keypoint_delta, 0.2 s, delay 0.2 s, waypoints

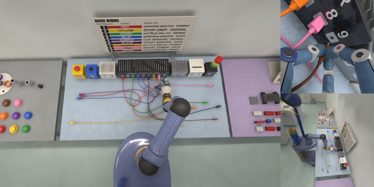R 181 1210 425, 0 44 90, 88 -43 21, 3, tips 0 -12 144, 3 1 140, -10 9 145. Base. Camera 1264, 0 97 26, 100 0 0

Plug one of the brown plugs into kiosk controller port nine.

R497507500505483508497486505t499512494i502500501m510484491 B500500500
